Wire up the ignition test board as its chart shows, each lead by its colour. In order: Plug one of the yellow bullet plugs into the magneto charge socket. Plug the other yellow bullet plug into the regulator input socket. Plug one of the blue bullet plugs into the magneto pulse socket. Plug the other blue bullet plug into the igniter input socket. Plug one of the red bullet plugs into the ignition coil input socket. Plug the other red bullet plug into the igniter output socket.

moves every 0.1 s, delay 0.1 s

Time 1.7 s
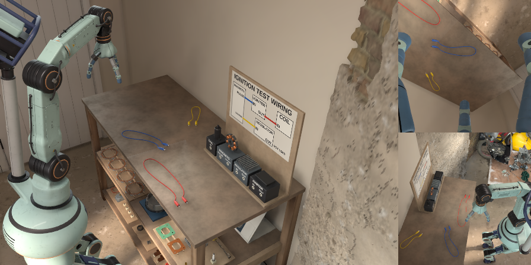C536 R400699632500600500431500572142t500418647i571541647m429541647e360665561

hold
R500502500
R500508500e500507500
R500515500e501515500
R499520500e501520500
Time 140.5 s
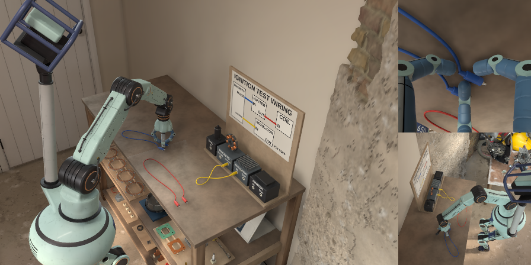C536 R453813657496600492590500456026t500479633i518510632m482510632e425701598

hold
hold
hold
hold
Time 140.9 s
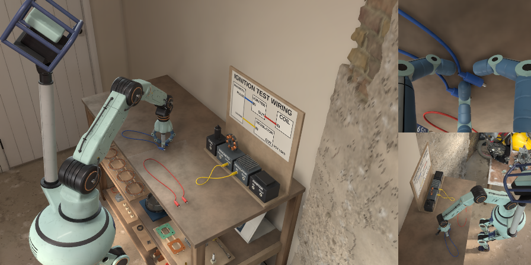C536 R453814657496600492590500456026t500479633i518510632m482510632e425701598

hold
hold
Rt500506500i496497500m504498500
hold
Rt500506500i496497500m504498500
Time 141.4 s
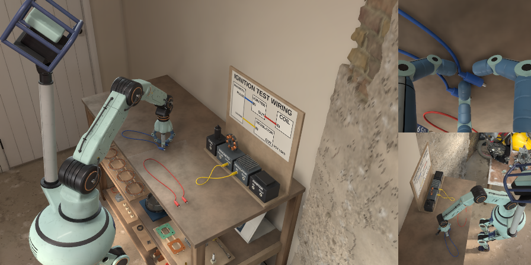C536 R453814657496600492590500456022t500482633i516509633m483510632e425701598

Rt500504500i496498500m504498500
Rt500504500i496498500m504498500
Rt500504500i496498500m504497500
Rt500505500i499500500m500499500
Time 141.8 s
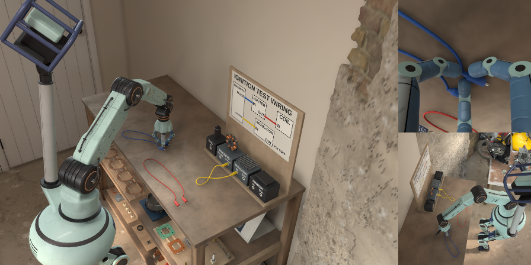C536 R453814657496600492590500456012t500487633i512507633m487507633e425701598

Rt500505499m500500499
Rt500501499i498499499m502499499
Rt500502498i495497497m506497497
Rt500502498i494496497m507497497
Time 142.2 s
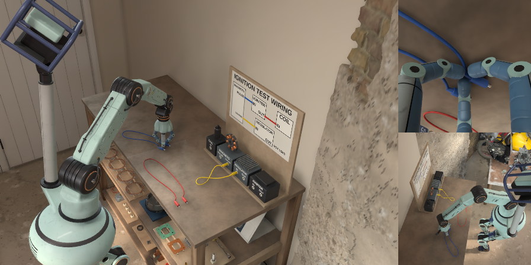C536 R453814657496600492590500456008t500491633i511506633m488507633e425701598

Ri495497497
Rm504498498
Rt500502499i496498498
hold
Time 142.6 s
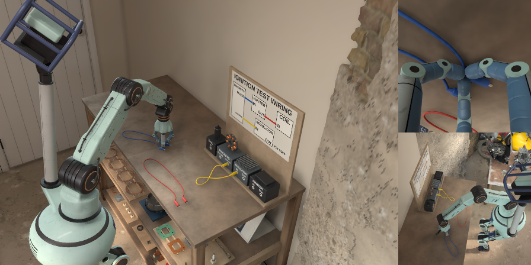C536 R453814657496600492590500456003t500492632i509504632m490505632e425701598

hold
R500496500
R500492500m505498498
R500491500
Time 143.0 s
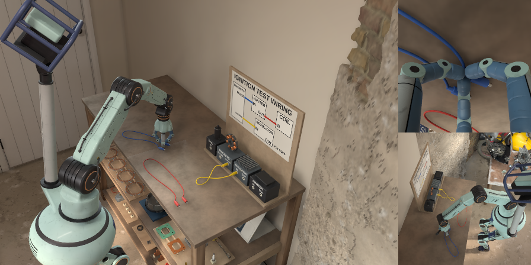C536 R453812657496600492590500456003t500492632i509504632m490504632e425701598

R499491500
R499491500t500503498i495498497
R499491500
R499494500
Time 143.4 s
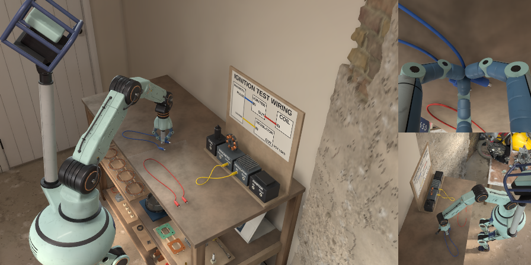C536 R452808657496600492590500456003t500492632i509504632m491504632e424698596

R500498500
hold
hold
R503499498500499500500
R506497496500497499500
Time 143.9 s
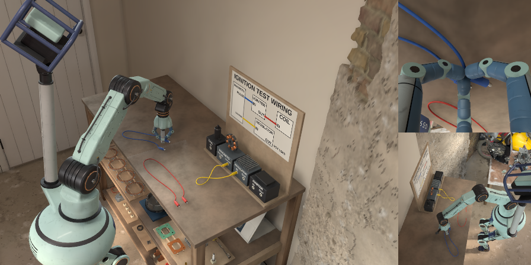C536 R453808657496600492590500456003t500492632i509504632m491504632e424698596

R510495493501495499500
R514493489501494499500
R520489484501491499500
R523487481501489499500
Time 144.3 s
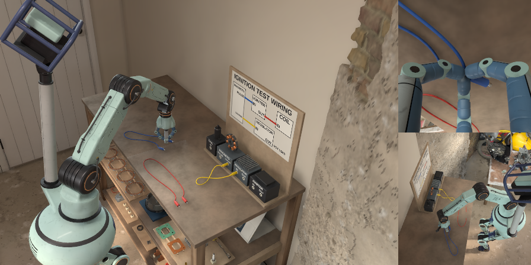C536 R459804653498600493594499466003t500492632i509504632m491504632e426695592

R526488478501488499500
R528489476501486499500
R528491476501486499500
R527494474501486499500
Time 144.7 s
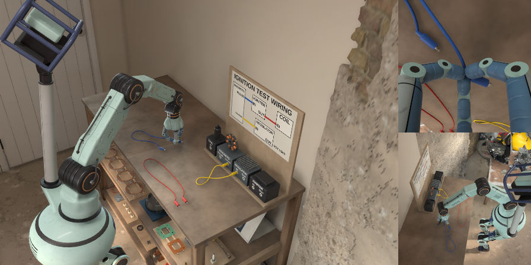C536 R471799643501600495599499485003t500492632i509504632m491504632e429690585

R526497474501485499500
R527500474501485499500
R527501475501485499500
R527501474502484498500
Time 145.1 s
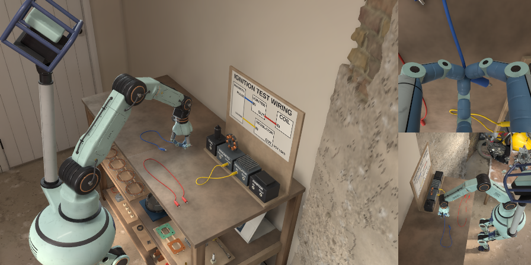C536 R481799633502600497600498505003t500492632i509504632m491504632e432689580

R525501474502485499500
R525501473501485499500
R524502475500485499500
R523503477500486499500
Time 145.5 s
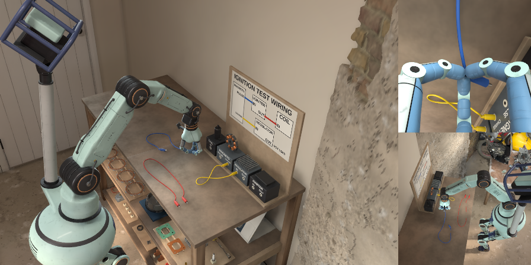C536 R493799621504600501596496528003t500492632i509504632m491504632e436688574

R522504479501488499500
R521504481500489499500
R521505487500491499500
R522507493500492499500
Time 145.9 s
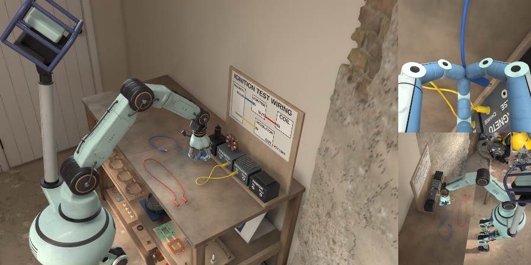C536 R502801613505600502589495545003t500492632i509504632m491504632e440689571

R521508498500494500500
R518508502500496500500
R513506502
R508503501500499499500
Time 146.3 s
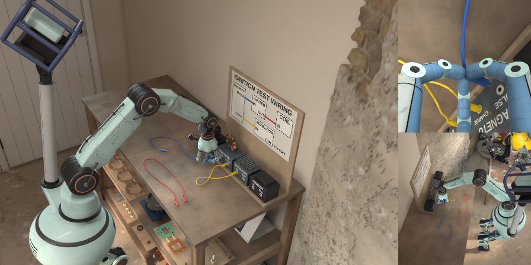C536 R511804612504600503585495552003t500492632i509504632m491504632e446694571

hold
hold
R500500500
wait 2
R501500500500500501500
R502500501
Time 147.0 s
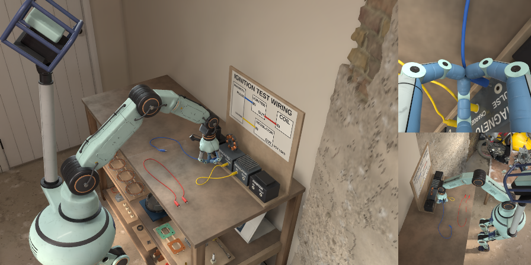C536 R512805613505600503585494553003t500492632i509504632m491504632e447696571

R503500502
R504500502
R504501502500499501500
R504501502
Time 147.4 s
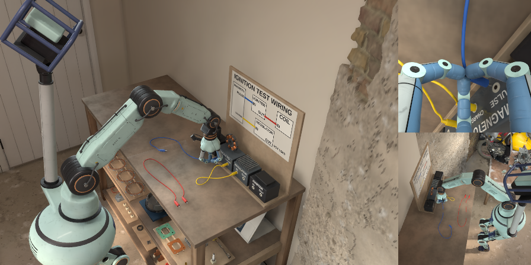C536 R513805613504600503585495553003t500492632i509504632m491504632e448697572

R504500501
hold
hold
R500500501
